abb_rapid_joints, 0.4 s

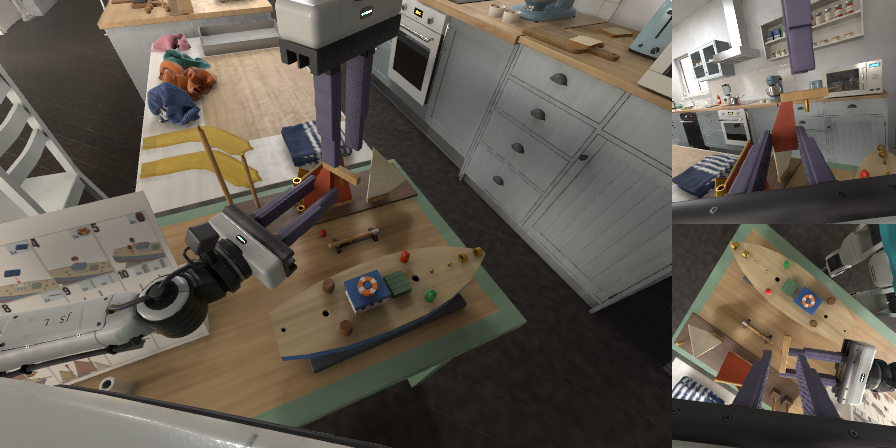R joints 124 -3 -106 67 -53 89 5, 456 55 350, 1 0 -100, -86 51 -1, 36. L joints 18 58 -58 136 -47 -35 91, 467 92 254, 85 -52 1, -52 -85 -1, 36. Torso joints 409. Base. Head 9 51. Camera 145 12 572, 62 10 -77, 16 -99 0
T_ROB_R: MoveAbsJ [123.9,-2.7,-106.1,66.5,-52.7,89.3,5.1], vmax, fine, tool0;
T_ROB_R: g_MoveTo 36.3;
T_ROB_L: MoveAbsJ [18.2,58.3,-57.7,135.6,-47.1,-35.4,90.7], vmax, fine, tool0;
T_ROB_L: g_MoveTo 36.0;
Set_torso [408.5];
Set_base [0.0,0.0,0.0];
Set_head [9.4,50.7];

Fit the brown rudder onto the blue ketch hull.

T_ROB_R: MoveAbsJ [121.7,-1.8,-107.1,69.9,-54.1,86.0,6.1], vmax, fine, tool0;
T_ROB_R: g_MoveTo 28.3;
T_ROB_L: MoveAbsJ [18.2,58.3,-57.7,135.6,-47.2,-35.4,90.8], vmax, fine, tool0;
T_ROB_L: g_MoveTo 32.4;
